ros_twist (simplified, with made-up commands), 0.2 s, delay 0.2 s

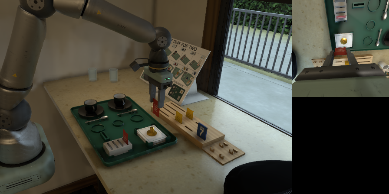R 491 -183 172, 1 0 -100, -1 100 0, 41. Base. Camera 39 -835 566, 48 77 -43, 86 -51 3

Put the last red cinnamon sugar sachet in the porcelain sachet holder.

twist: {linear: {x: -0.218, y: 0.026, z: -0.031}, angular: {x: -0.03, y: 0.00, z: -0.05}}
gripper: {position: 0.035}
cmd_vel: {linear: {x: 0.000, y: 0.000}, angular: {z: 0.00}}
